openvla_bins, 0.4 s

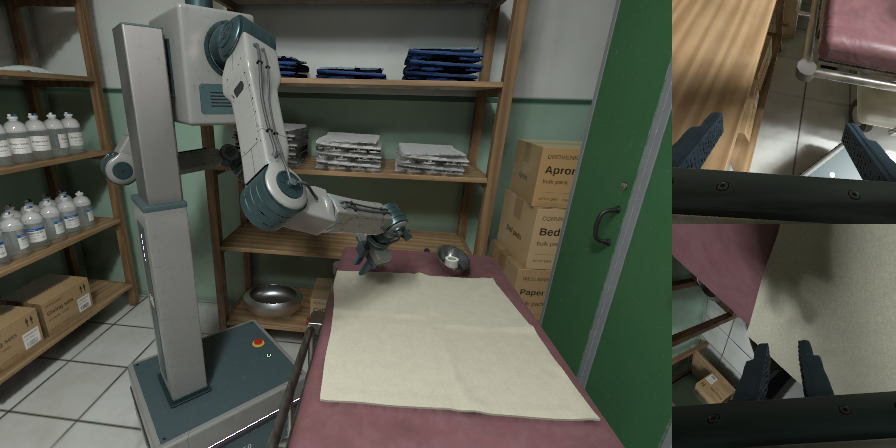R 72 125 1066, -32 64 70, 39 76 -52, 26. L -260 -119 1419, 71 67 22, -1 33 -94, 110. Camera 1199, 2 -94 -33

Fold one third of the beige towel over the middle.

113 119 137 83 160 131 59 128 128 128 128 128 128 255
